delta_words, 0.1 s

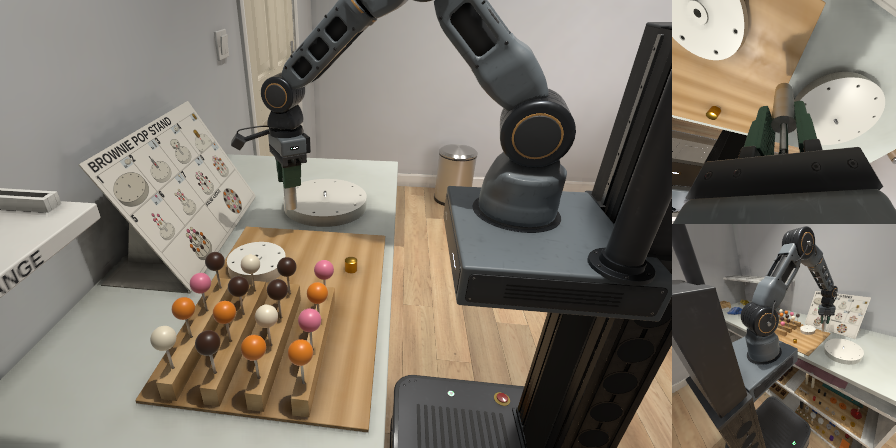R -108 389 867, -1 100 0, -42 0 91, 27. Base. Camera 539, -1 50 86, 100 1 0

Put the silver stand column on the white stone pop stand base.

R right 14 away 28 ccw 19 close 27 B500500500
